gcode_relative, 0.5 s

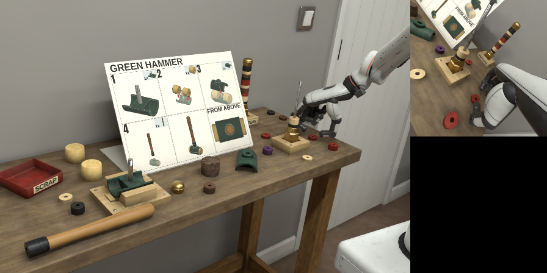R 619 -101 14, 4 2 -100, 82 57 4, 23, tips 24 36 155, 24 98 156, 9 62 106, -14 57 94, -30 56 84. Base. Camera -366 848 561, 80 -44 -41, -45 -89 7

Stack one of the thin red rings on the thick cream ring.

G91 G1 X0.2 Y0.3 Z-11.1 A0.2 B0.0 C0.0 S23.1
